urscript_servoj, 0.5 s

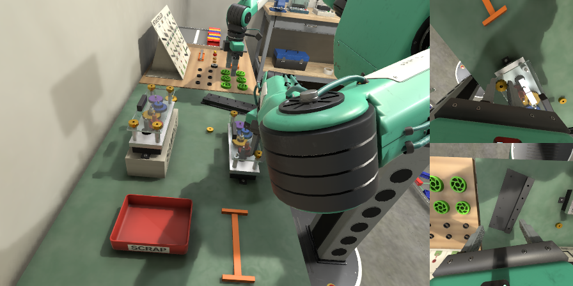R joints 115 70 -138 125 83 -65 41, 431 -366 156, 0 0 -100, -21 98 0, 80. L joints 80 35 -111 132 66 -76 -30, 356 112 100, 0 1 -100, 76 -66 0, 25. Torso joints 710. Base. Camera 519 657 552, -5 -79 -62, -99 -2 10
servoj([2.0147, 1.2301, -2.4098, 2.1884, 1.4404, -1.1426, 0.7144]) # right
rq_move(70) # right
servoj([1.4017, 0.6152, -1.9385, 2.2966, 1.1455, -1.3322, -0.5245]) # left
rq_move(197) # left
set_torso([0.710])
set_base([0.000, 0.000, 0.0000])

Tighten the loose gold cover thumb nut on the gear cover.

servoj([2.0040, 1.2264, -2.4131, 2.1845, 1.4318, -1.1314, 0.7174]) # right
servoj([1.5216, 0.5580, -2.0792, 2.2899, 1.1617, -1.2134, -1.5030]) # left
rq_move(209) # left
set_torso([0.715])
set_base([0.000, 0.000, -0.0005])
